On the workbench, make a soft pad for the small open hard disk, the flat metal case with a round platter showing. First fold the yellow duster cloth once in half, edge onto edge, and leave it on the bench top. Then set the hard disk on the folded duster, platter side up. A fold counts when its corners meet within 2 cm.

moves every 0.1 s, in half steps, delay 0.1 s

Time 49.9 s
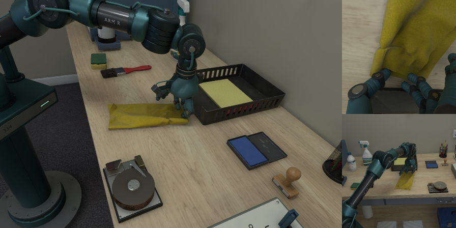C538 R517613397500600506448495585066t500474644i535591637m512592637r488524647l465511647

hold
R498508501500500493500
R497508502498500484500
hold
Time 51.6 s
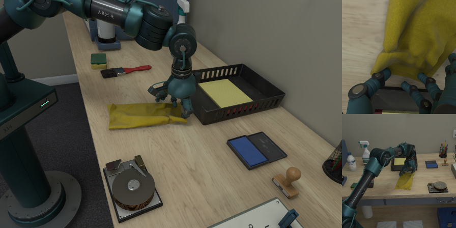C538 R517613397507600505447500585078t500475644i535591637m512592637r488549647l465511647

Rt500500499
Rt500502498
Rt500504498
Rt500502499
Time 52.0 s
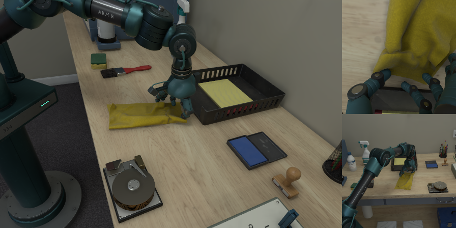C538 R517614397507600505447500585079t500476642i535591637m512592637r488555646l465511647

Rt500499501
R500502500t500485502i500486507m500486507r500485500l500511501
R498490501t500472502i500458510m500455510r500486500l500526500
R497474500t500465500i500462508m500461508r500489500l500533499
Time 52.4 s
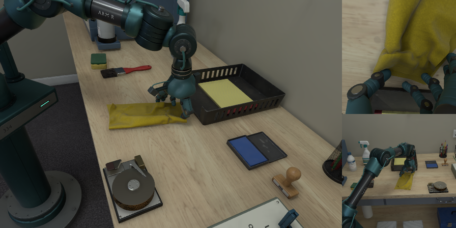C538 R517613397507600505447499585074t500468644i535576644m512575645r488545646l465521648

R492458499t500468499i500478503m500478502r500502500l500525500
R482450499500502500500t500482499m500497499r500511500l500522499
R466452495500512503500t500490500i500504500m500505500r500515501l500517500
R452456493498524504500t500493500i500508499m500508499r500514500l500515499
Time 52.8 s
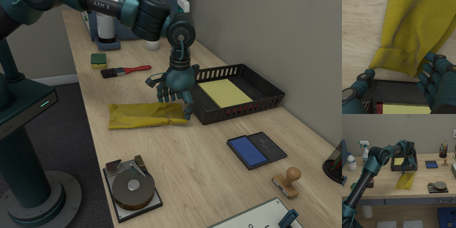C538 R513604397507600504450500587094t500441644i535554647m512554647r488552647l465552647

R440460490498530507500t500494501i500510500m500511500r500512500l500513500
R434458489498532507500t500489501i500510500m500510500r500511500l500511500
R435458487496532508500t500489501i500507501m500507501r500511500l500508500
R438460487496532508500t500492500i500507500m500507500l500507500
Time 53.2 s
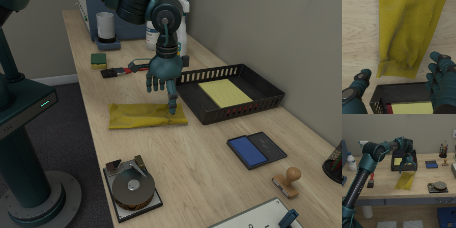C538 R501596394504600501470500595118t500431645i535567647m512567647r488567647l465567647

R448470491498526507500
R461478492499518506500
R478488497500510503500
Rt500499500
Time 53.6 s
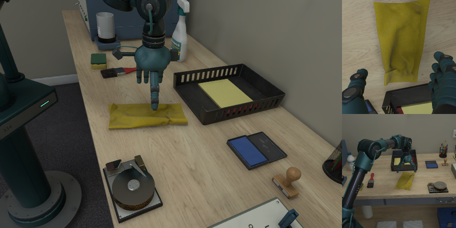C538 R493591393501600500484500599125t500428645i535571647m512571647r488571647l465571647

Rt500499500
R500500500
hold
R503502500t500503500i500498500m500497500r500498500l500498500
R509510498500504500500t500507500i500494500m500494500r500494500l500495500
R516516498500506500500t500509500i500491500m500491500r500492500l500492500
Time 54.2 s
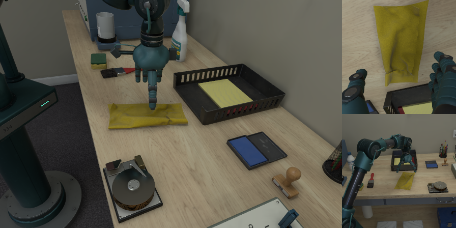C538 R493591393500600500484500599123t500428645i535570647m512569647r488570647l465570647

R519518496500508500500t500510500i500490500m500490500r500490500l500490500
R518516497500506500500t500509499i500490499m500490499r500490499l500490499
R518518497500506500500t500507499i500490499m500490499r500490499l500490499
R518516497500508500500t500506500i500489500m500489500r500490500l500490500
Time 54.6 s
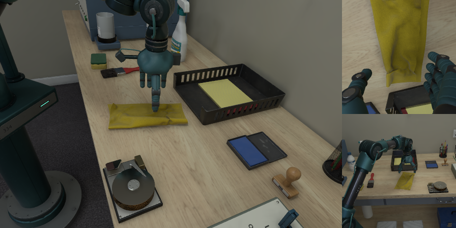C538 R496595392500600500489500599100t500439645i535557647m512557647r488557647l465558647

R518518497500508500500t500506500i500489500m500489500r500490500l500490500
R518518497500508500500t500507500i500489500m500489500r500489500l500489500
R519518498500506500500t500509500i500488500m500489500r500488500l500489500
R518518497500506500500t500510500i500495500m500495500r500489500l500489500
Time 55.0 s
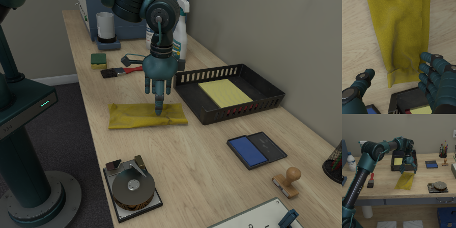C538 R500598391500600500494500600082t500444645i535544646m512544646r488544647l465545647

R518518497500506500500t500510500i500495500m500495500r500495500l500495500
R518516497500508500500t500511500i500496500m500495500r500496500l500495500
R516520498500508500500t500511499
R513518498500506500500t500500499i500499500m500499500r500499500l500499500
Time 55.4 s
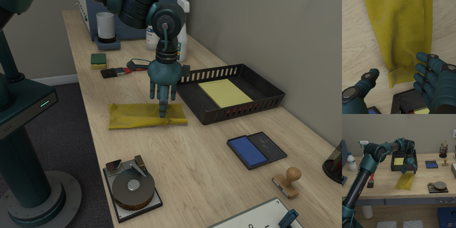C538 R503602391500600500499500600065t500454645i535537646m512537646r488537647l465537647

R509518498t500507500i500495500m500496500r500496500l500495500
R506520501t500502500i500499500m500499500r500499500l500499500
R504520502t500505500
R501518502t500504500i500499500m500499500r500499500l500500499
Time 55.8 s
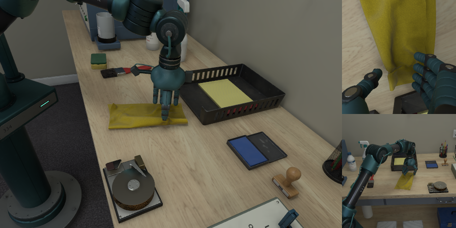C538 R505606391500600500501500600058t500459645i535535647m512535646r488534647l465534647

R500518503t500511498i500496499m500496499r500497499l500496499
R500518503t500502500i500501500m500501500r500501500l500501500
R501518504i500502500
R500516507
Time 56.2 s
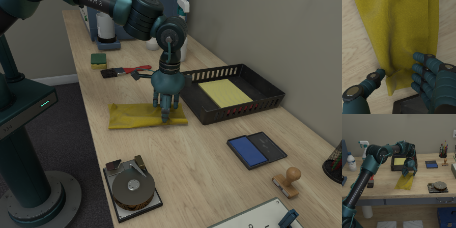C538 R505609391500600500501500600052t500464644i535534646m512534646r488534646l465534646

R500516510
R499516508
R500516507
R500514507
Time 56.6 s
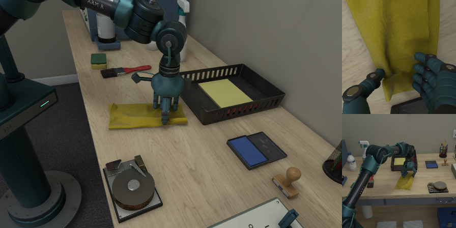C538 R505613393500600500501500600055t500463644i535535646m512535646r488535647l465535647

hold
hold
hold
R500506503497500500500t500497500i500503500m500503500r500504500l500504500
R500506507496500501500t500493500i500508500m500508500r500509500l500509500
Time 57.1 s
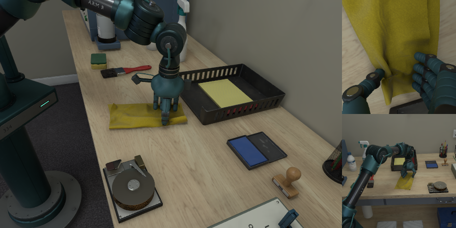C538 R505613394500600500501500600055t500462644i535535646m512535646r488535646l465535646

R500506510496500501500t500488500i500513500m500513500r500514500l500513500
R500506510t500489500i500516500m500516500r500517500l500516500
R499508508i500515500m500514500r500515500l500514500
R499508508i500511500m500510500r500510499l500510499
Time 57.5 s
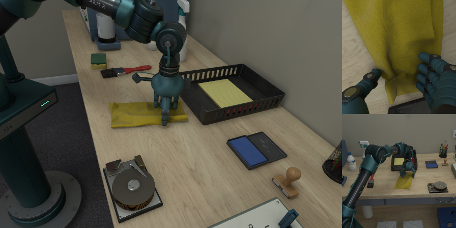C538 R505613395500600499501501600077t500453645i535548646m512548646r488549647l465548647

R499508508t500498500
R499508508i500503500r500502500l500502500
R500506507i500501500m500501500r500499500l500498500
Ri500499500m500499500r500498500l500494501
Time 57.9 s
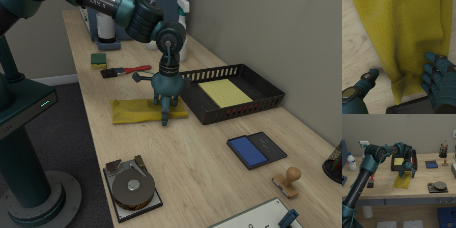C538 R505613396500600499501501600086t500451645i535554646m512554646r488555646l465555646

R500506503i500498500m500498500r500496500l500493501
Ri500497501m500497501r500496501l500493501
Ri500496501m500496501r500496501l500493501
Ri500496501m500496501r500496501
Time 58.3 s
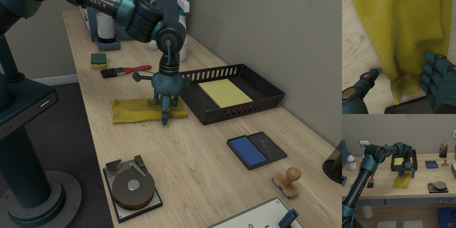C538 R505613397500600499501501600083t500450645i535552647m512552647r488551646l465549647

Ri500495500m500495500r500496500l500495500
Ri500495500m500495500r500496500l500495500
Ri500495500m500495500
hold
Rt500499499r500497500l500496500
R500504503493500500500t500502500i500495500m500495500r500495500l500495500
R500500507488500501500t500506500i500492500m500492500r500492500l500492500
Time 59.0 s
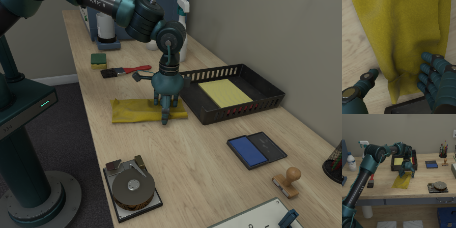C538 R505613397500600498501502600079t500450644i535547646m512547646r488546646l465545646

R500498510483500500500t500509500i500490500m500490500r500490500l500490500
R500496510478500501500t500511500i500488500m500489500r500489500l500489500
R500498510478500501500t500509500i500489500m500489500r500495500l500495500
R500498510480500500500t500508500i500495500m500495500r500495500l500495500
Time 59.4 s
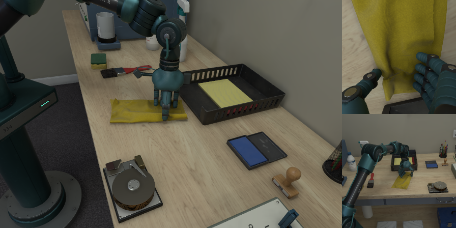C538 R505612399500599487501513599059t500459645i535535646m512536646r488536646l465535646

R500498510486500501500t500504500i500496500m500496500r500496500
R499500508490500500500t500505499
R499502508t500502499i500499500m500499500r500499500
R500502507500500500500t500511498i500496500m500496500r500497500l500496500
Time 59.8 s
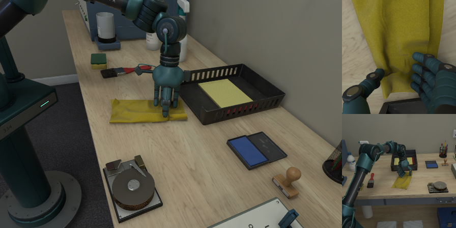C538 R505612400500598480501520598051t500463644i535532646m512532646r488532646l465531646

R500504507506500501500t500519496i500493499m500493499r500493499l500493499
R501506504511500502500l500493499
R501508502516500501500t500511498i500494499m500494499r500494499l500494499
R500508500519502498500t500503500i500496500m500496500r500496500l500496500
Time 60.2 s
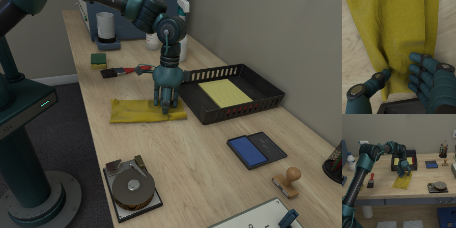C538 R505613402499599487501513599029t500478641i535525645m512525645r488526645l465524645

R500506500519500498500t500498502r500498501
R499506498517500500500i500499501m500499501r500499501l500499501
R499506498516500501500t500497502
R499508496513500500500i500500501m500500501
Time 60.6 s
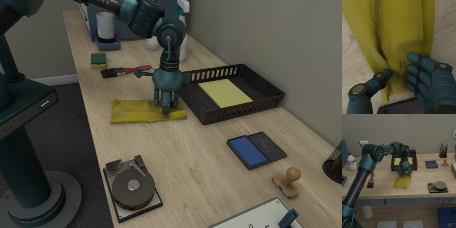C538 R505613402500600498501502600028t500476643i535522646m512522646r488523646l465522646

R500508497510500500500t500498501
hold
Rt500497501i500499500
R498508501500500500500
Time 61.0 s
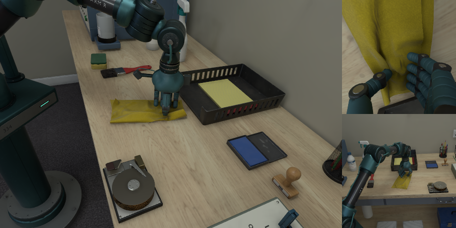C538 R505613402500600502501498600028t500477643i535522646m512523646r488523646l465522646

hold
hold
R500508490
R498508481t500497501
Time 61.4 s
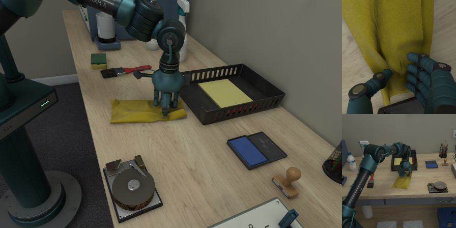C538 R505613401500600502501498600028t500477643i535522646m512523646r488523646l465522646

R499506476
R499506476
R498506474
R499506476
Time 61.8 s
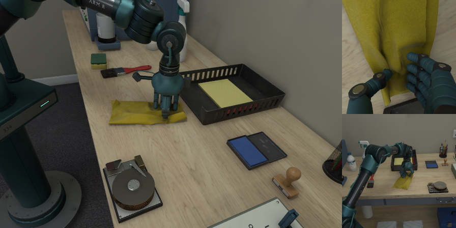C538 R505613397500600502501498600028t500477643i535522646m512523646r488523646l465522646

hold
R500506493
hold
hold
hold
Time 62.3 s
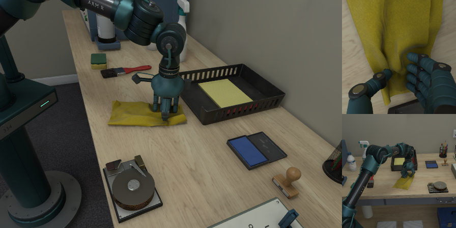C538 R505613395500600502501498600028t500477643i535522646m512523646r488523646l465522646

R500504500487500500500
R500500500473500500500
R501498502464500502500t500497501
R499496498464500502500
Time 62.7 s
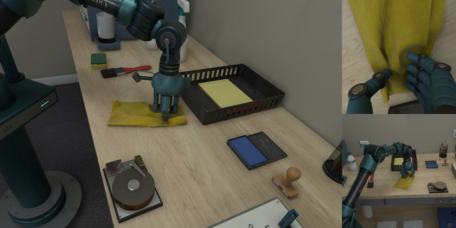C538 R505613394500599488501512599030t500475644i535522646m512522646r488523646l465522646

R497496500471500502500
R498498497481500502500
R499498496493500500500
R501500494504500499500t500498501i500504501m500503501r500503501l500504501
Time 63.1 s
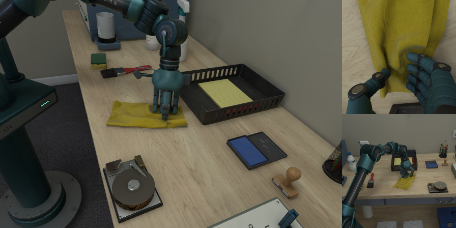C538 R505612394499597476501524597031t500474644i535522646m512522646r488523646l465522646

R500504493519500498500t500495501i500507501m500508501r500507501l500508501
R500508493529500498500t500492500i500509500m500509500r500508500l500509500
R500510493533500500500i500509500m500509500r500508500l500508500
R499512496530500500500t500495500i500508500m500508500r500507500l500507500
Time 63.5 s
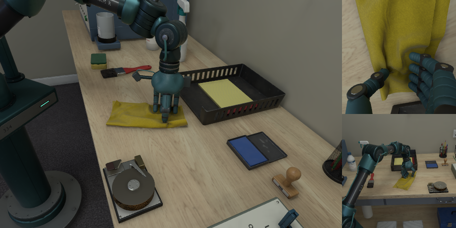C538 R505613393500600491501509600042t500469644i535529646m512529646r488529646l465529646

R498510497523500500500i500506500m500506500
R497510500i500505500m500505500l500505500
hold
R500508503503500500500i500502500
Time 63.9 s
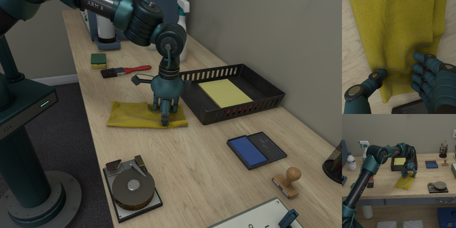C538 R505613392500600501501499600049t500467644i535534646m512534646r488533646l465534646

Rm500500501l500501500
Ri500499501m500498501l500499501
R498508501i500497500m500497500r500499500l500497500
R500498500m500497500r500498500
R500480500m500497500
R502466503502496499500
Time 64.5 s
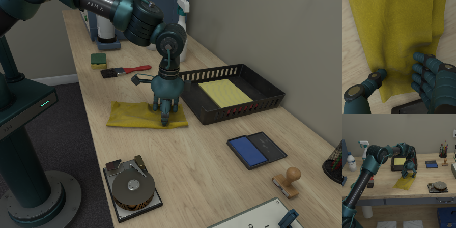C538 R505613392500600502502499600048t500466644i535532646m512533647r488533646l465532646

R509464508502488493500
R514474515504480489500
R519480518505472486500
R521484522505468484500
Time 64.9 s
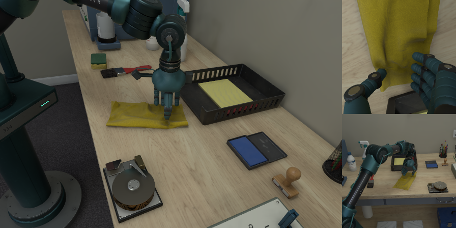C538 R507607394505600504492497600048t500466644i535532646m512531647r488532646l465532646

R524486522507468482500
R522486519507472482500
R516490515506478488500
R510494510504486492500
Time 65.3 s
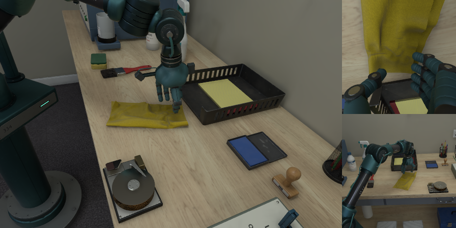C538 R512604399514599509471495595048t500466644i535532646m512531647r488532646l465532646

R505498504
hold
R500500500500500500500
hold
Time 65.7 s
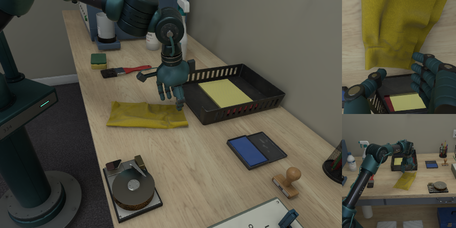C538 R513603400516598511466495594048t500466644i535532646m512531647r488532646l465532646

R498500501500498500500t500502500i500499500m500498500r500499500l500499500
R498504507501492502500t500505500i500495500m500495500r500495500l500495500
R496506515502484503500t500509500i500492500m500491500r500492500l500492500
R497510522504478505500t500511500i500489500m500489500r500489500l500490500
R498510527505476504500t500507500i500491500m500495500r500494500l500494500
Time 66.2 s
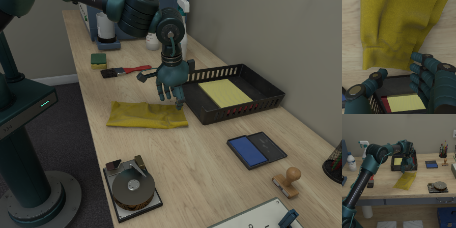C538 R512604402514598513460493591037t500470644i535527646m512525647r488526646l465526646

R498512527505476504500t500505500i500496500m500495500r500495500l500496500
R496512525504476505500t500502500i500500501m500499500r500499500l500499500
R497512522504476505500t500506499i500499500m500497500r500498500l500498500
R496512518504478505500t500501500i500499500m500499500r500499500l500499500
